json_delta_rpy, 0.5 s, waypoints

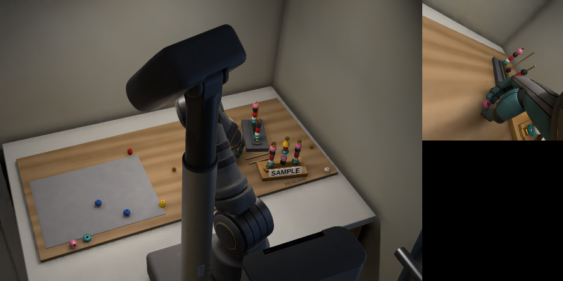R 464 -175 31, 0 0 -100, 60 -80 0, 18, tips 13 24 104, 20 55 105, 6 54 105. Base. Camera -589 386 1160, 68 -31 -67, -38 -92 5

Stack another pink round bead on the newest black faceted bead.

{"arm": {"position": {"x": 0.4, "y": 0.4, "z": -6.3}, "rotation": {"roll": 0.0, "pitch": -0.1, "yaw": 0.0}, "grip": 0.16, "thumb": {"thumb_x": 0.0, "thumb_y": 2.3, "thumb_z": 0.2}, "index": {"index_x": -0.4, "index_y": -3.7, "index_z": 0.2}, "middle": {"middle_x": 0.0, "middle_y": -2.4, "middle_z": -0.1}}, "base": {"forward": -0.1, "left": 0.0, "turn_left": 0.0}}
